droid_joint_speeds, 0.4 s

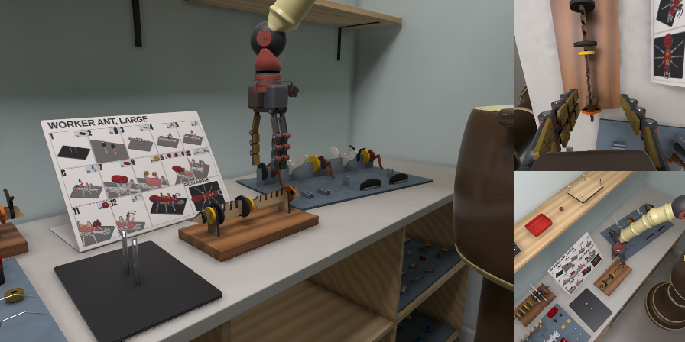R joints -54 25 40 77 1 37 -56, 385 496 161, 0 1 -100, 94 33 0, 69. Torso joints 352. Base. Camera -431 849 338, 90 -36 -23, -37 -93 0

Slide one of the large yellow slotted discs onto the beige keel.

[0.37, -0.17, 0.07, 0.20, 0.02, -0.09, -0.32, 0.47, 0.000, 0.000, 0.000, 0.000]
